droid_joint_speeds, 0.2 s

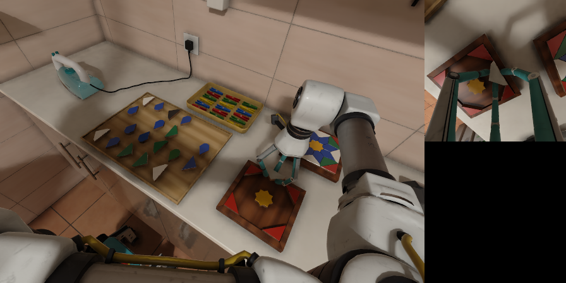R joints 78 67 -84 79 -94 84 -105, 540 -442 56, 0 0 -100, 45 -89 0, 29, tips 0 -21 199, 19 10 200, -18 10 199. Torso joints 441. Base. Camera 144 -430 598, 56 31 -76, 54 -84 5

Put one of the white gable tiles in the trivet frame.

[-0.02, 0.02, 0.00, 0.00, -0.03, -0.04, -0.10, 0.92, 0.000, 0.000, 0.000, 0.000, 0.000, 0.000, 0.000, 0.000, 0.000, 0.000, 0.000, 0.000, 0.00]
